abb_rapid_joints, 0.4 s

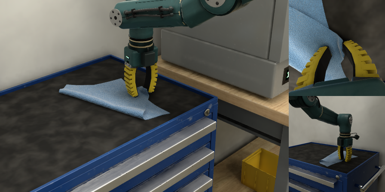R joints -8 -3 52 28 1 -76 19, 415 -1 968, 1 2 -100, -20 -98 -2, 29. Torso joints 576. Camera -395 713 1498, 66 -60 -45, -67 -74 -2
MoveAbsJ [-7.6,-3.3,52.0,28.5,1.2,-76.3,19.1], vmax, fine, tool0;
g_MoveTo 29.1;
Set_torso [575.8];

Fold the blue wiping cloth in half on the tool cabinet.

MoveAbsJ [-8.9,-2.7,51.3,28.1,1.0,-75.9,20.8], vmax, fine, tool0;
g_MoveTo 12.6;
